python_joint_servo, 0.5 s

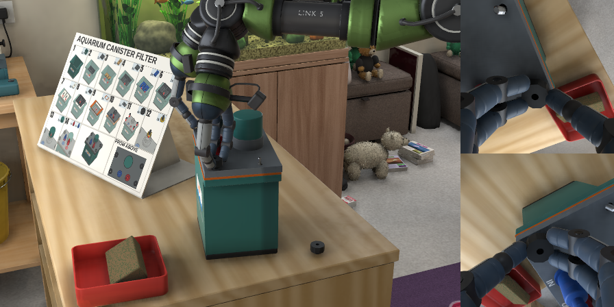R joints -12 34 60 -14 -63 -147, 729 -94 208, -9 10 -99, -95 28 12, 17, tips 0 -17 145, 12 17 146, -12 17 146. L joints -17 38 55 -33 -86 -94, 712 83 209, -1 -13 -99, 39 91 -12, 14, tips 0 16 143, 12 -15 145, -12 -15 144. Torso joints 845. Base. Camera 736 1123 672, -5 -91 -40, -100 6 -2
right.servo_j([-0.215, 0.600, 1.054, -0.252, -1.099, -2.562])
right.gripper.move(0.017)
right.move_thumb(0.000, -0.017, 0.145)
right.move_index(0.012, 0.017, 0.146)
right.move_middle(-0.012, 0.017, 0.146)
left.servo_j([-0.291, 0.656, 0.961, -0.574, -1.497, -1.647])
left.gripper.move(0.014)
left.move_thumb(0.000, 0.016, 0.143)
left.move_index(0.012, -0.015, 0.145)
left.move_middle(-0.012, -0.015, 0.144)
torso.move(0.845)
base.move(0.000, 0.000, 0.000)

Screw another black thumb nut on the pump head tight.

right.servo_j([-0.268, 0.714, 0.864, -0.578, -1.513, -1.506])
right.gripper.move(0.000)
right.move_thumb(0.000, 0.009, 0.132)
right.move_index(0.012, -0.004, 0.137)
right.move_middle(-0.012, -0.001, 0.138)
left.servo_j([-0.232, 0.562, 1.119, -0.179, -1.111, -2.719])
left.gripper.move(0.000)
left.move_thumb(0.000, -0.019, 0.119)
left.move_index(0.012, 0.015, 0.129)
left.move_middle(-0.012, 0.014, 0.129)
